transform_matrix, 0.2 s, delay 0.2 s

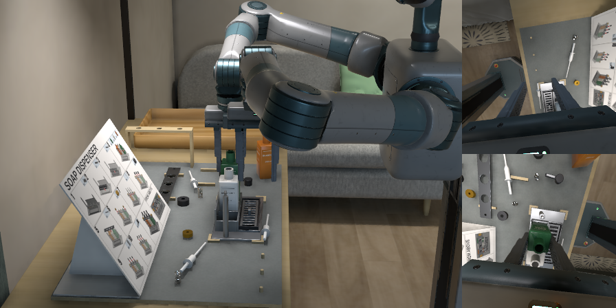R 521 -59 977, 0 0 -100, -100 0 0, 50. L 443 202 1067, 0 0 -100, 100 0 0, 63. Base. Camera 406 1586 1661, 6 -93 -37, -100 -7 -1
right matrix: -0.003 -1.000 -0.001 0.521 -1.000 0.003 0.000 -0.059 0.000 0.001 -1.000 0.977; gripper: 0.050
left matrix: 0.002 1.000 -0.003 0.443 1.000 -0.002 -0.003 0.202 -0.003 -0.003 -1.000 1.067; gripper: 0.063
base: 0.000 0.000 0.000

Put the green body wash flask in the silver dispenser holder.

right matrix: -0.003 -1.000 -0.001 0.522 -1.000 0.003 0.000 -0.060 0.000 0.001 -1.000 0.957; gripper: 0.039
left matrix: 0.002 1.000 -0.002 0.442 1.000 -0.002 -0.003 0.202 -0.003 -0.002 -1.000 1.067
